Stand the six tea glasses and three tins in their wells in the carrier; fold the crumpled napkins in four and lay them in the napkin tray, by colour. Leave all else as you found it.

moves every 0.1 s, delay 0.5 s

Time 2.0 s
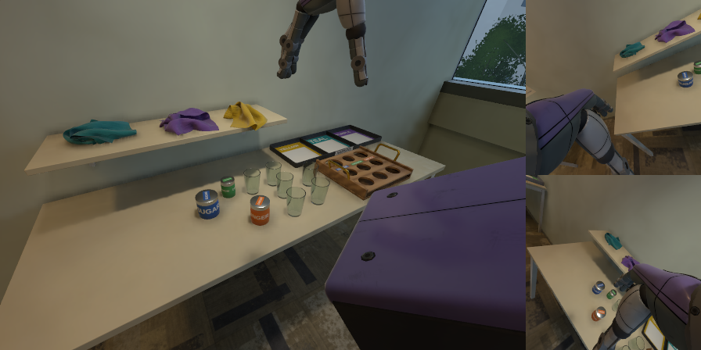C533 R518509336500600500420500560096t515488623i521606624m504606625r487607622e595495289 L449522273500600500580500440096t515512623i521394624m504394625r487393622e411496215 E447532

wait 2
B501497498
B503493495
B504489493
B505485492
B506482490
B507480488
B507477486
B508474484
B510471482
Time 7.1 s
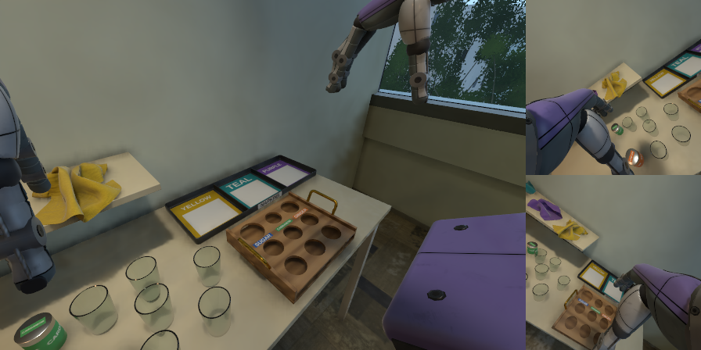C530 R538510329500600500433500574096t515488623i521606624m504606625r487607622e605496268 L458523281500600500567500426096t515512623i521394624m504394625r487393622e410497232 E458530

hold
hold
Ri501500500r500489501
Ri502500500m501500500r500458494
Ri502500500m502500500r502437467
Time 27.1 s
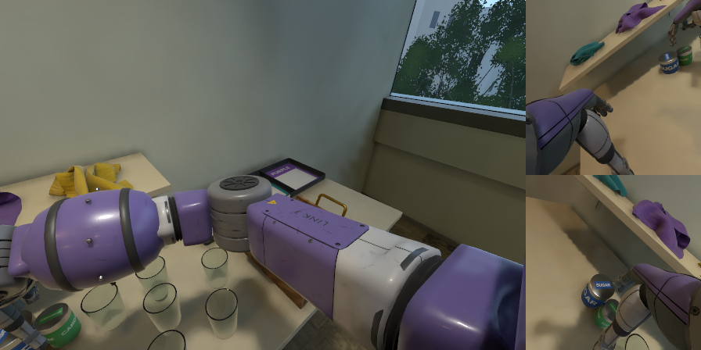C530 R397598299501600500413501549095t515491624i524601626m507602626r490540566e490550315 L364578208500600500566500425096t515512623i521394624m504394625r487393622e417575145 E459529

R480510504501504501500
R487515502501503501500
R494518501
R498517501
R500514501
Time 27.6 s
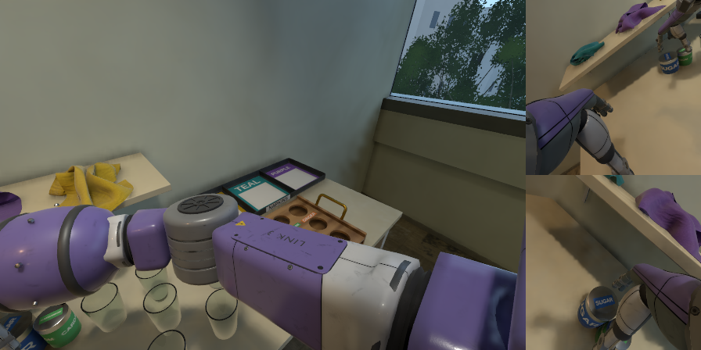C530 R384602302501600499419501559096t515490624i524602626m507604625r490540566e479551304 L364578208500600500566500425096t515512623i521394624m504394625r487393622e417575145 E459529

R500509500
R500506500
R500503500e499497500
hold
hold
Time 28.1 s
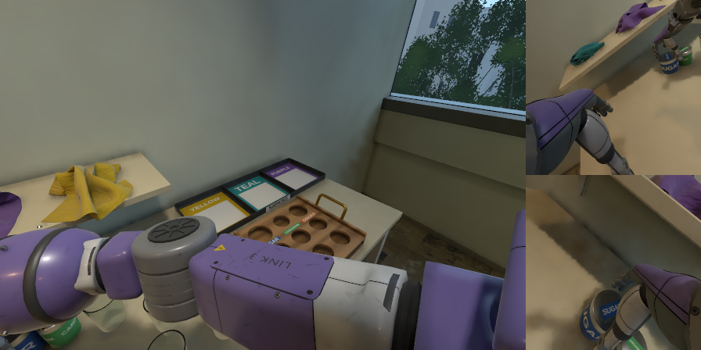C530 R379610303500600500421500562096t515490623i524602626m507604625r490540566e473554295 L364578208500600500566500425096t515512623i521394624m504394625r487393622e417575145 E459529

hold
Rt500508501i500497500m499494501
Ri500492500
Rt499507500m500494500
Ri500502499m500495500
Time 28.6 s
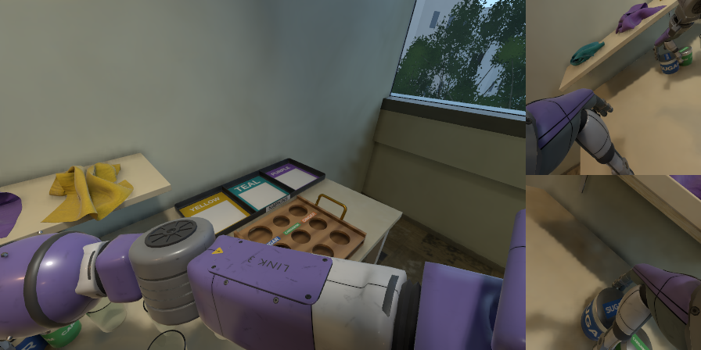C530 R379613303500600500421500561096t515490623i524602626m507604625r490540566e473554295 L364578208500600500566500425096t515512623i521394624m504394625r487393622e417575145 E459529

Ri500503499m501500500
Rt500506501i500499500m500498500r500500499
Rt500504501i500500499m500498500r500499500
Rt500506500i500496500m500492500r500500501
Rt500503500m500495500r500500501
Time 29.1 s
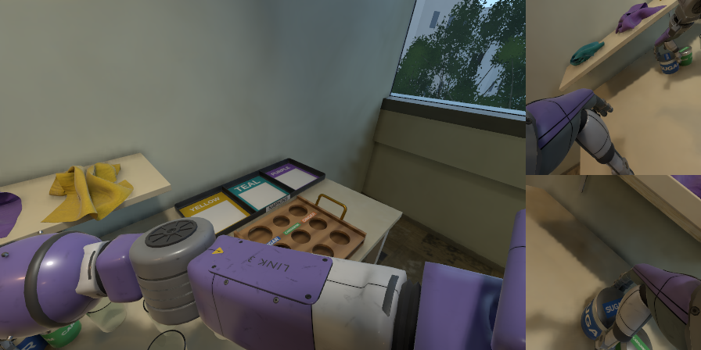C530 R379613303500600500421500562082t515499624i524595626m506597625r490540566e473554295 L364578208500600500566500425096t515512623i521394624m504394625r487393622e418575145 E459529

Ri500495500m500495500
Rt500498500i500496500m500496500
Ri500496500
Rt500502500i500499500m500499500r500500499
Rt500508500i500498500m500497499r500500498
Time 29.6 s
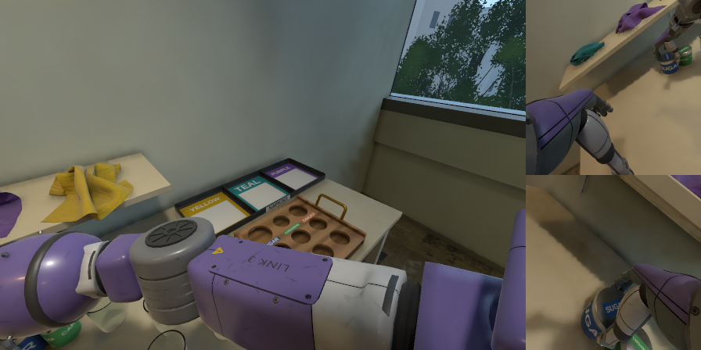C530 R379613303500600500421500562073t515504625i524594626m507592625r490540566e473554295 L364578208500600500566500425096t515512623i521394624m504394625r487393622e418575145 E459529

Rt501514500i500496500m500494499r500500497
Rt501514500i500495500m500493499r500500497
Rt501515499i499493500m500491499r500500497
Rt500513499r500500497
Ri499494500r500500497
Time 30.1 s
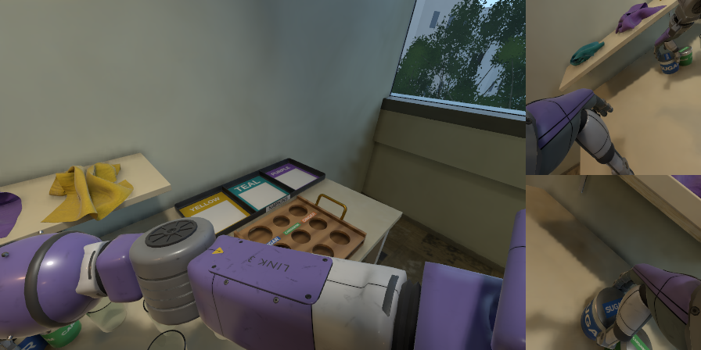C530 R379613303500600500421500562069t515504625i524589626m506588625r490540566e473554295 L364578208500600500566500425096t515512623i521394624m504394625r487393622e418575145 E459529

Rt500510500i500496500m500493500r500500497
Rt500508500i500497500m500495500r500501497
Rt500506500i500498500m500496500
Rt500505500r500501499
Rt500509500i500496500m500493499r500501500
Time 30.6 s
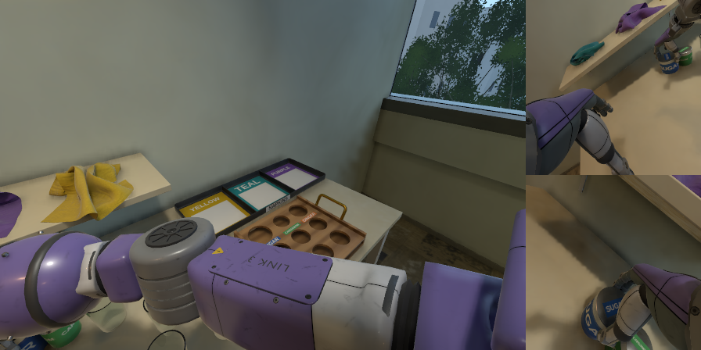C530 R379613303500600500421500562066t515507624i524588625m506588625r490540561e473554295 L364578208500600500566500425096t515512623i521394624m504394625r487393622e418575145 E459529

Rt500514500i499494500m500491499r500501499
Rt500515499
Rt500516499i499493500m500490499r500501499
Rr500501499
hold
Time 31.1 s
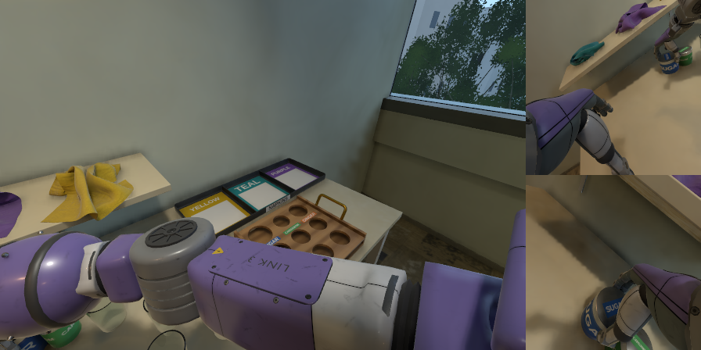C530 R379613303500600501421499562067t515506624i524588625m506588625r490541558e473554295 L364578208500600500566500425096t515512623i521394624m504394625r487393622e418575145 E459529

hold
R499490497
R500480492
R506472484500501500500
R514469478499502500500
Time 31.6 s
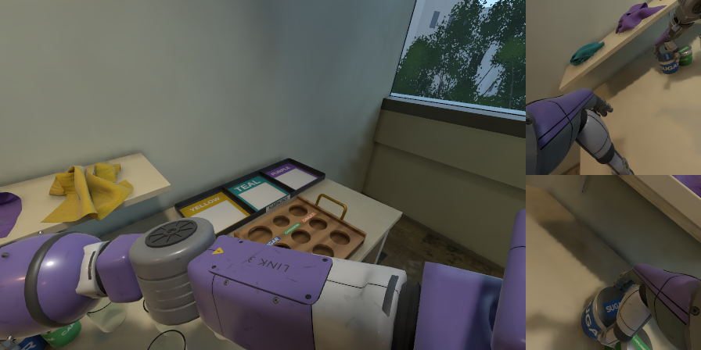C530 R379613303500600500421500562065t515507624i524587625m506587625r490543556e473554295 L364578208500600500566500425096t515512623i521394624m504394625r487393622e418575145 E459529

R521469476
R526470479500501499500e512487520
R531471485500502499500e514483522
R535472492e517484524
R538474500500502499500e522488525
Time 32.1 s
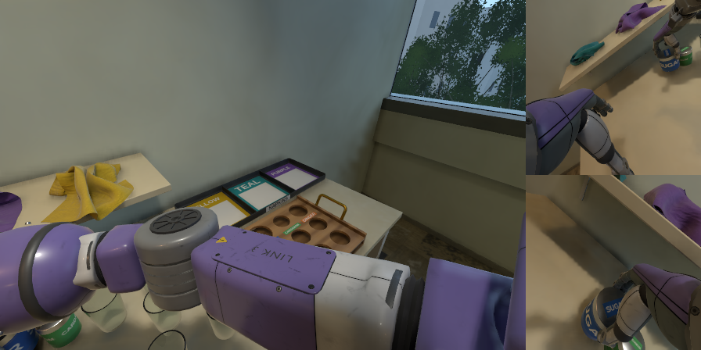C530 R381602296499600500422500563065t515507624i524587625m506587625r490543556e475551299 L364578208500600500566500425096t515512623i521394624m504394625r487393622e418575145 E459529

R539477505e524490524
R539481511499502499500e527491524
R539486517499502499500e531494525
R537492523e534497524
R537496528500502499500e538499523
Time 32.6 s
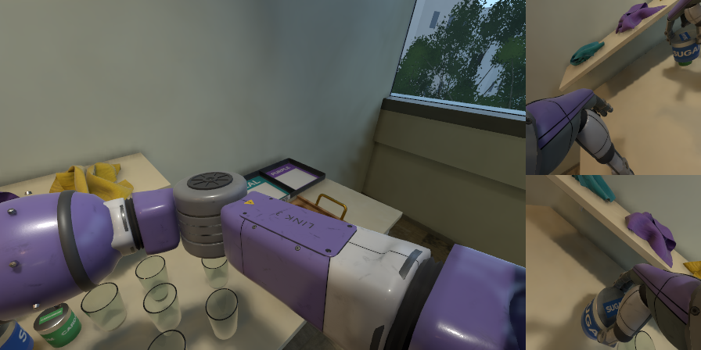C530 R399587290499600500424499565065t515507624i524587625m506587625r490543556e484544311 L364578208500600500566500425096t515512623i521394624m504394625r487393622e417575145 E459529

R536497530e539500520
R535498530e539500517
R535499531500502499500e540499515
R534500530e540499512
R535499530500502500500e543499510
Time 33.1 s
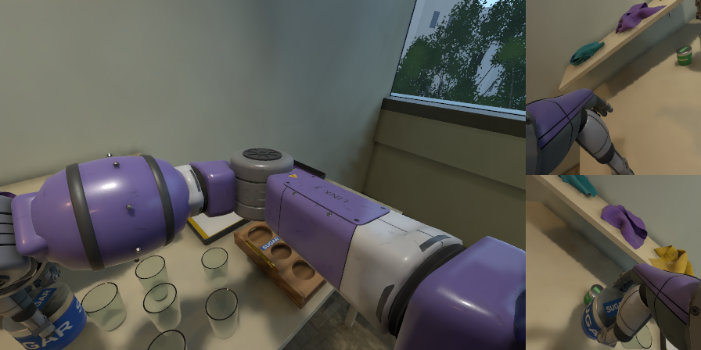C530 R417581298500600500425500567065t515507624i524587625m506587625r490543556e497541322 L364578208500600500566500425096t515512623i521394624m504394625r487393622e418575145 E459529

R534499529e543499507
R534499530500501499500e543499505
R535499530500502499500e543498502
R535500530e545497500
R534499530500502500500
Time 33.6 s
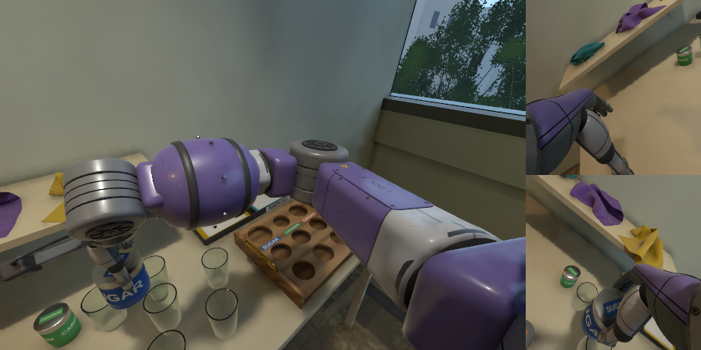C530 R436581315500600500428500569065t515507624i524587625m506587625r490543556e520542331 L364578208500600500566500425096t515512623i521394624m504394625r487393622e418575145 E459529

R535500530
R534499529500501500500
R535500530500502500500
R533500531500502500500
R532502532
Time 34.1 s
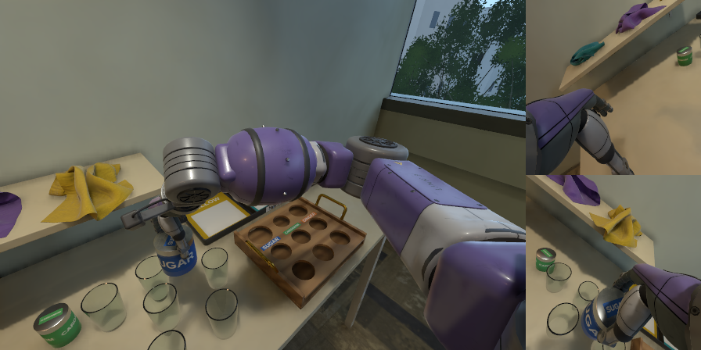C530 R455581331500600500430500571065t515507624i524587625m506587625r490543556e543541333 L364578208500600500566500425096t515512623i521394624m504394625r487393622e418575145 E459529

R532503533500502500500
R531503533e524494489
R529503533500502500500e518493491
R529504535
R526508533500501500500
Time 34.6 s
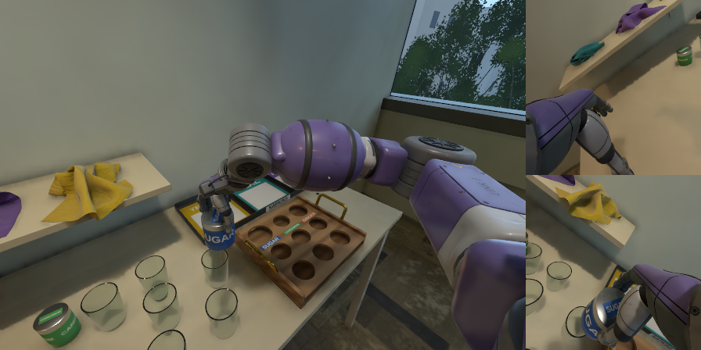C530 R476581349500600500432500573065t515507624i524587625m506587625r490543556e568539327 L364578208500600500566500425096t515512623i521394624m504394625r487393622e417575145 E459529

R521517526
R514526518501501500500
R507529508
R503527502
R500521499
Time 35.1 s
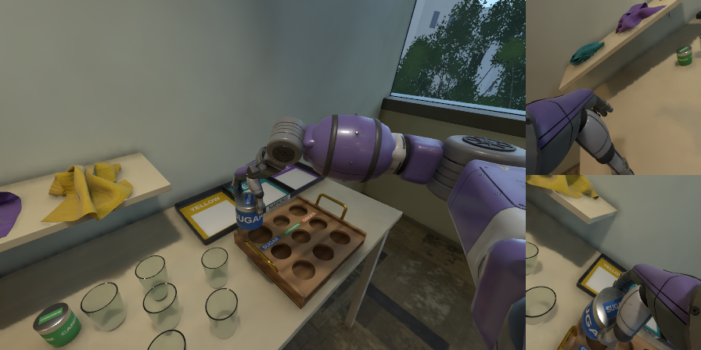C530 R490584366500600500434500575065t515507624i524587625m506587625r490543556e577537323 L364578208500600500566500425096t515512623i521394624m504394625r487393622e417575145 E459529

R499514499
R500507500
R500502500
hold
hold
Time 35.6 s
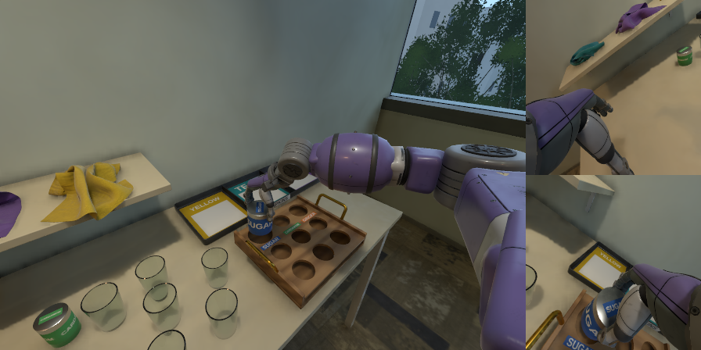C530 R496597373500600500435500576065t515507624i524587625m506587625r490543556e579540322 L364578208500600500566500425096t515512623i521394624m504394625r487393622e417575145 E459529

hold
R500501500
R500504500
R500505500
R500505500
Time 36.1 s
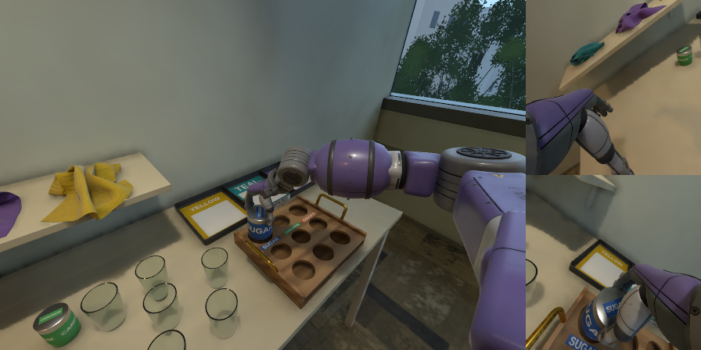C530 R496600373500600500435500576065t515507624i524587625m506587625r490543556e579541322 L364578208500600500566500425096t515512623i521394624m504394625r487393622e417575145 E459529

R499504500
R499504500
R500505500
R500505500
R500505500
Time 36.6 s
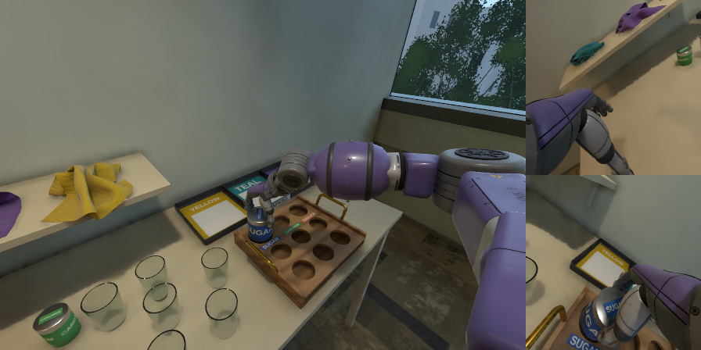C530 R496603373500600500435500576065t515507624i524587625m506587625r490543556e579542322 L364578208500600500566500425096t515512623i521394624m504394625r487393622e417575145 E459529

R500505500
R500504500
R500504500
R500505499
R500505499
